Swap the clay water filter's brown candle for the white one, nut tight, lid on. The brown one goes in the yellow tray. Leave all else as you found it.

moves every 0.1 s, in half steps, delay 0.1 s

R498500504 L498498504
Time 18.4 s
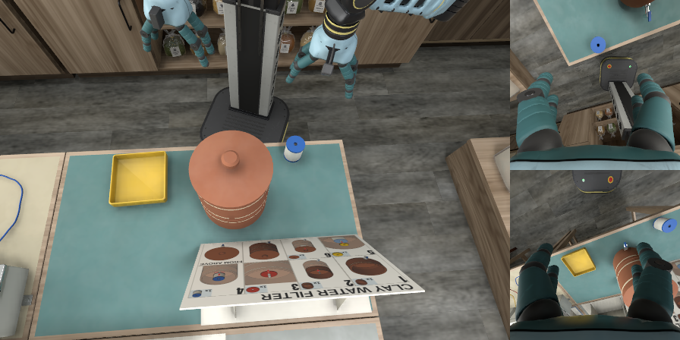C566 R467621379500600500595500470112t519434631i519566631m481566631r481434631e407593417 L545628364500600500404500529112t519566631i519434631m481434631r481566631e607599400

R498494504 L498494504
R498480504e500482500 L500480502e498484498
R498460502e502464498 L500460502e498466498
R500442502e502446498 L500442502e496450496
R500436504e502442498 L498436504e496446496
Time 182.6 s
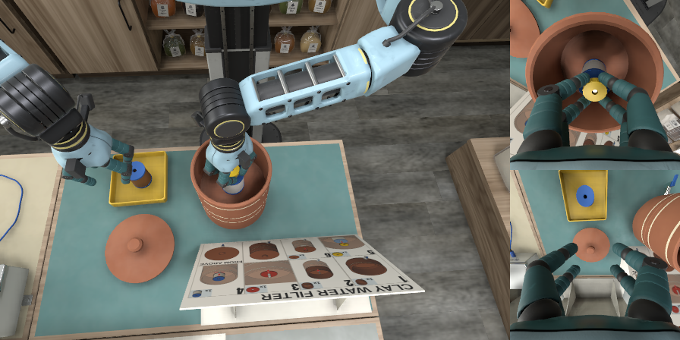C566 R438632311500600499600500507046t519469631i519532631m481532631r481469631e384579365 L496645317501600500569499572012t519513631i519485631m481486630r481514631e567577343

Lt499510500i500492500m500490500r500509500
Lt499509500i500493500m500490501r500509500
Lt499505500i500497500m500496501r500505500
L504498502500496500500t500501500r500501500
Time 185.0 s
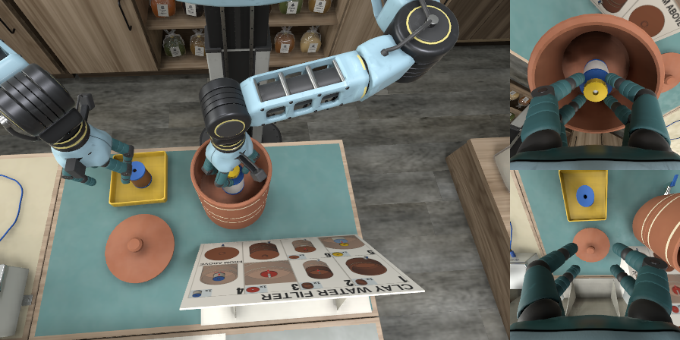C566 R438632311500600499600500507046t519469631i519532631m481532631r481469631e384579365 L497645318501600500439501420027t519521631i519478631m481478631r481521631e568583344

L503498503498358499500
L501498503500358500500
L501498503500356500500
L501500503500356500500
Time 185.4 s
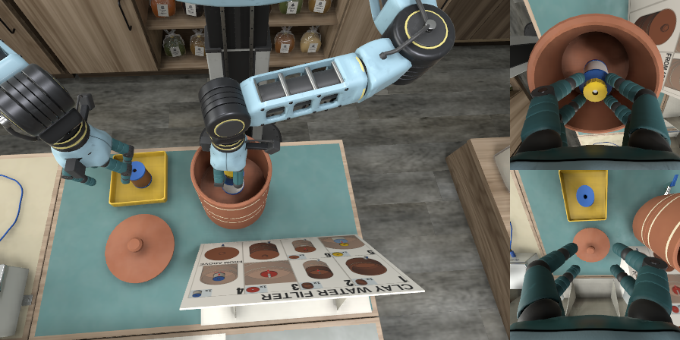C566 R438632311500600499600500507046t519469631i519532631m481532631r481469631e384579365 L496645318501600501513500401027t519521631i519478631m481478631r481521631e568585345

L501500503498356499500
L501500503498358499500
L503500503498358499500
L504498502498362499500
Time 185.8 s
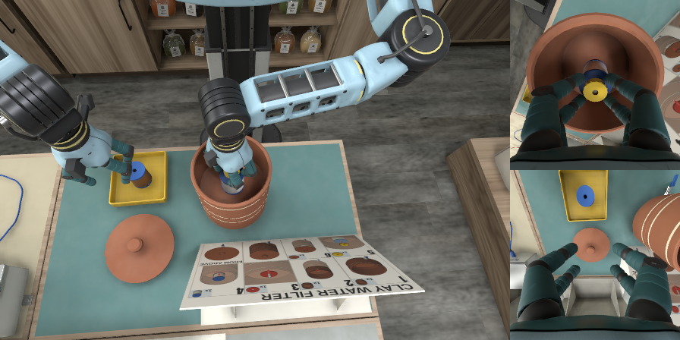C566 R438632311500600499600500507046t519469631i519532631m481532631r481469631e384579365 L496645317501600500579500438027t519521631i519478631m481478631r481521631e567587345

L504498502500378500500
L504498502500404500500
L501498503500438500500
hold
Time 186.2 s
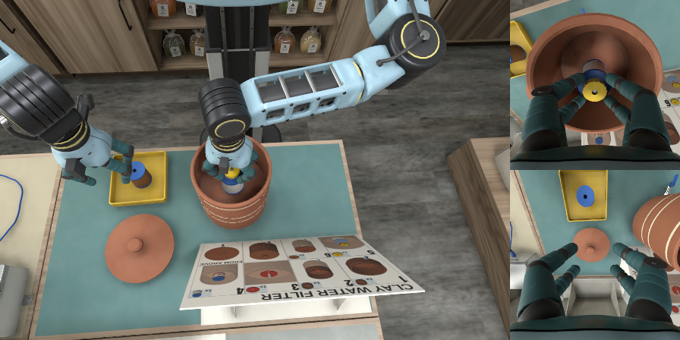C566 R438632311500600499600500507046t519469631i519532631m481532631r481469631e384579365 L496645317501600501600499491027t519521631i519478631m481478631r481521631e567589346

L501500503
Lt500495500i500505500m500506500r500495500
hold
Lt500495500i500505500m500506500r500495500
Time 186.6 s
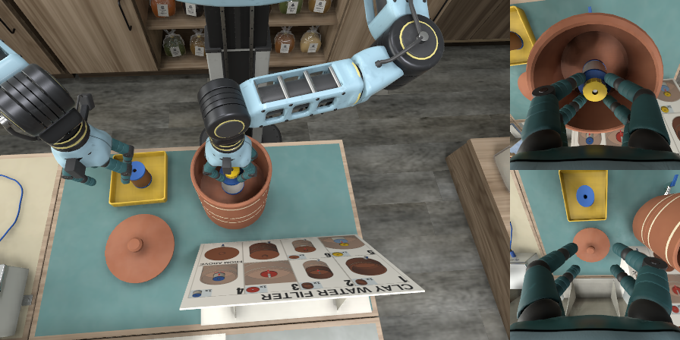C566 R438632311500600499600500507046t519469631i519532631m481532631r481469631e384579365 L496645317501600501600499497020t519518631i519482631m481482631r481518631e567590346

Lt500495500i500505500m500506500r500495500
Lt500495500i500505500m500506500r500495500
Lt500499500i500505500m500501500r500495500
Lt500498499i500502499m500503498r500498499
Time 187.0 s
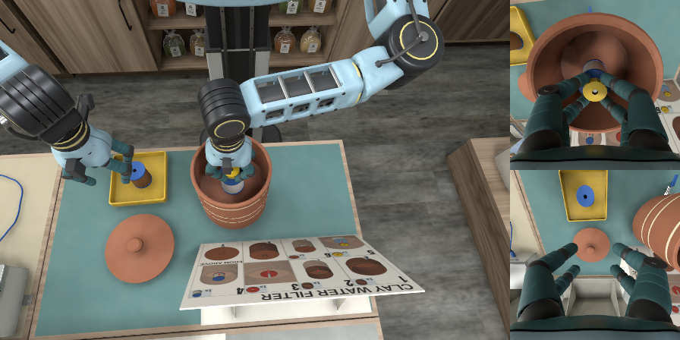C566 R438632311500600499600500507046t519469631i519532631m481532631r481469631e384579365 L496645317501600501600499497013t519515631i519486631m481486631r481514631e567590346

Lt500494498i500507497m500510496r500493497
Lt500490496i500513494m500516493r500487494
Lt500489495i500516493m500518492r500484493
L503498503
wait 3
